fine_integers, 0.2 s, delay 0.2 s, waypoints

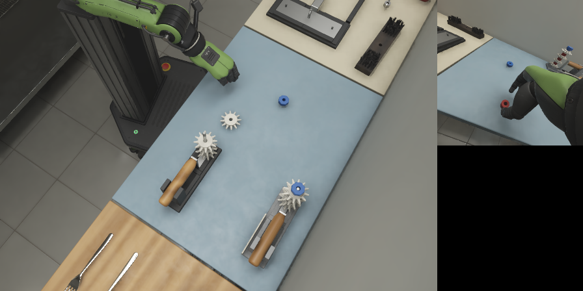R 340 -155 45, 7 21 -98, 96 -30 0, 26, tips 15 18 124, 15 75 125, 6 44 74, -10 40 66. Base. Camera 515 -679 916, -13 34 -93, 95 32 -1
33977,-15477,4493,-24170,-17828,-2708,2628,1501,1815,12423,1507,7519,12502,594,4366,7413,-990,4014,6627,0,0,0

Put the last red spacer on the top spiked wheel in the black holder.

33959,-15423,2379,-24133,-17750,-2638,2602,1515,1811,12420,1496,7536,12503,589,4378,7491,-989,4012,6691,-1,-1,-3
